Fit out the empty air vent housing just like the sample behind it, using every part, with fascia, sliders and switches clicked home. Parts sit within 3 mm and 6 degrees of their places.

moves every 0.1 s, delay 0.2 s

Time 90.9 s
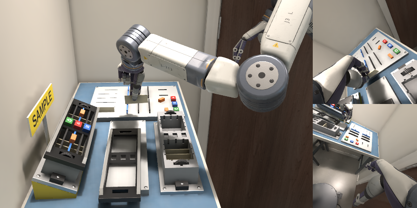C526 R591584516509598481403513521096t515488623i521606624m504606625r487607622l472604602e681576528 L487596459490599502507503400000t515460624i524447625m507446625r490458556l478458551e557558389

L540497468501500500500
L536500471501500500500
L529505476t502489496m499505497r500499500
L519513484
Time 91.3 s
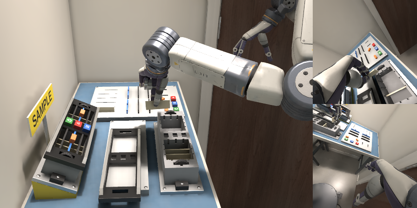C526 R591584516510598481403513521096t515488623i521606624m504606625r487607622l472604602e681576528 L504595445490599504507504400000t515460624i524447625m507446625r490458556l478458551e577558380

L510517492
L504514498
hold
hold
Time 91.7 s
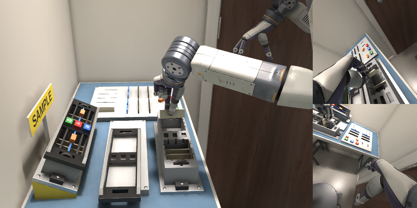C526 R592584516509598482403513521096t515488623i521606624m504606625r487607622l472604602e681576528 L512598438490599504507505400000t515460624i524447625m506446624r490457556l478458551e588557377

hold
hold
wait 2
L500500500498500505500
L501500500497500510500
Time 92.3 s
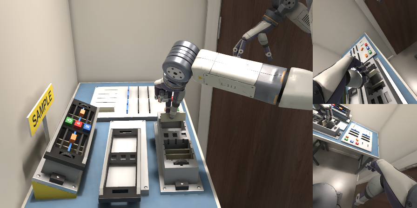C526 R591584516510598482403513521096t515488623i521606624m504606625r487607622l472604602e681576528 L513600438490599504507505400000t515460624i524447625m506446624r490457556l478458551e588557377

L502501500498500509500
L502501500499500506500
L501502500
L500503500
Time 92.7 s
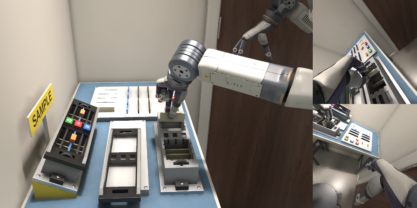C526 R591584516510598482403513521096t515488623i521606624m504606625r487607622l472604602e681576528 L513600438481598502507503400000t515460624i524447625m506446624r490457556l478458551e592557377

L501503500
L502503500
L501502500500500498500i498508497m500505498
L499502500500500497500
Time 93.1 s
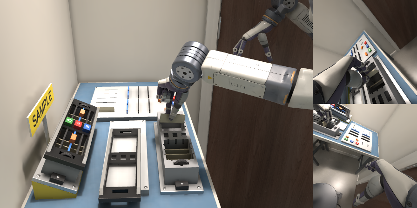C526 R591584516510598482403513521096t515488623i521606624m504606625r487607622l472604602e681576528 L513601438479598501507503400000t515460624i524447625m506446624r490457556l478458551e594557378

L498502500500500495500
L497503500500500494500
hold
hold
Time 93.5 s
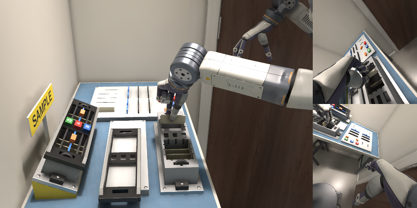C526 R591584516510598482403513521096t515488623i521606624m504606625r487607622l472604602e681576528 L513602438483599501507503400000t515460624i524447625m507446625r490457556l478458551e592557378

hold
hold
hold
L500506500
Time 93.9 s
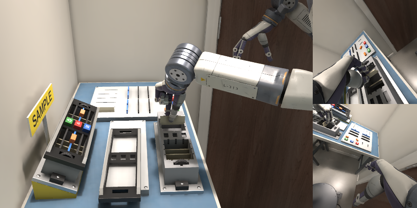C526 R591584516510598482403513521096t515488623i521606624m504606625r487607622l472604602e681576528 L512602438486599501507502400000t515460624i524447625m507446625r490457556l478458551e590557378

L500512500
L500515500
L500515500
L500515500
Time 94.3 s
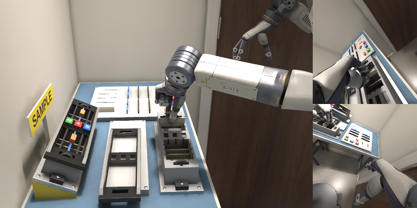C526 R591584516510598482403513521096t515488623i521606624m504606625r487607622l472604602e681576528 L512605438486599501507502400000t515460624i524447625m507446625r490457556l478458551e590558378

L500514500t502491497i498506498m500503498
L500509500t501497499i499502499m500501499
Lt500501500i500499500m500499500
Lt500503500i500497500m500497500
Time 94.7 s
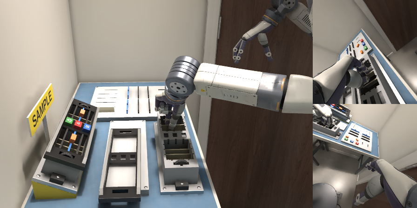C526 R591584516510598482403513521096t515488623i521606624m504606625r487607622l472604602e681576528 L512611438486599501507502400000t515460624i524447625m507446625r490457556l478458551e591559379

Lt500504500i500496500m500496500
hold
Li500497500r500501502l500501501
Lm500499500r500500503
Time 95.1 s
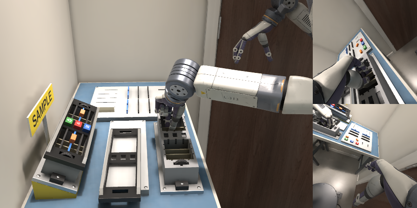C526 R591584516510598482403513521096t515488623i521606624m504606625r487607622l472604602e681576528 L512611438486599501507502400004t515463624i524444625m507443624r490457556l478458551e591559380

Ll500501501
Lt500502500r500500502l500500501
Ll500500501
Lr500501501l501500501
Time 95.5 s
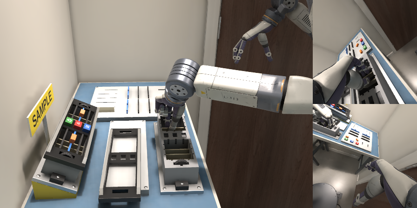C526 R591584516510598482403513521096t515488623i521606624m504606625r487607622l472604602e681576528 L512611438486599501507502400008t515464624i524441625m507441625r490457559l478459552e591559380

Lt499502501l501500501
Lt499503501l501500501
hold
Ll500501501
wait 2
L500491499t500503501
L500481499
L499473501
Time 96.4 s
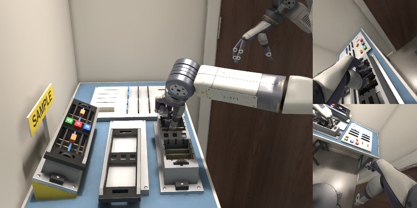C526 R591584516510598482403513521096t515488623i521606624m504606625r487607622l472604602e681576528 L513611438486599501507502400008t515465624i524441625m507441625r490458560l478460554e591559380

L497472503t500501500r500500502l500500502e493497496
L489477508t500499500m500499501r500502503l501501503
L478484514500500499500i500499500r500502503
L467493521r500501503l501501503
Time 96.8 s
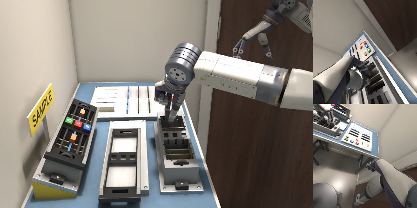C526 R591584516510598482403513521096t515488623i521606624m504606625r487607622l472604602e681576528 L512601439486599501507502400011t515467625i524441625m507441625r490459561l478460555e589557378

L459501526500500498500l500500502
L455505529r500500502
L452505531499501499500l500500501
L453504531r500500501
